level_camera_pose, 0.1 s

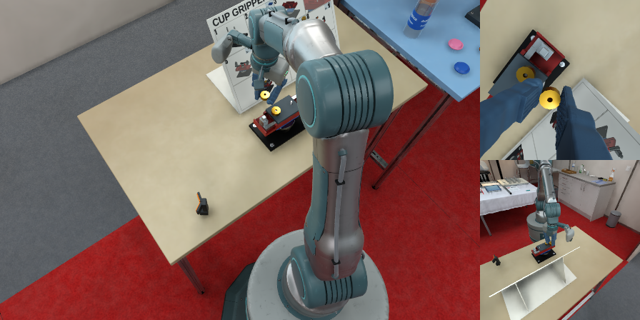R 58 853 631, -2 100 1, -88 -2 48, 24. Base. Camera 991, 0 89 45, 100 0 0
R514713408498600501412498548024 B500500500

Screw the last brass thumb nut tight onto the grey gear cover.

R527714408500600501413499548000
